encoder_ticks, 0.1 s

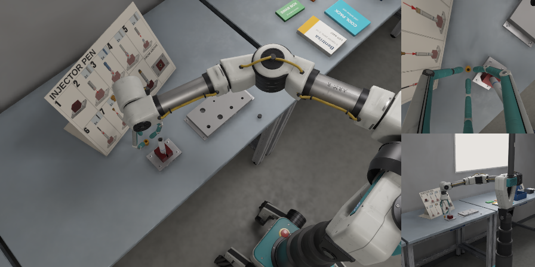R joints 87 -6 -99 58 91 -80 -112, 652 139 58, 0 0 -100, -100 7 0, 29, tips 0 -21 199, 18 11 199, -18 11 200. Torso joints 399. Base. Camera 189 381 1208, 27 -30 -92, -75 -67 0
3041,1983,920,2709,3085,1132,773,29,0,-21,199,18,11,199,-18,11,200,399,0,0,2048

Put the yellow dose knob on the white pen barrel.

3040,1982,921,2703,3086,1131,769,29,0,-21,199,18,10,199,-18,11,199,399,0,0,2048
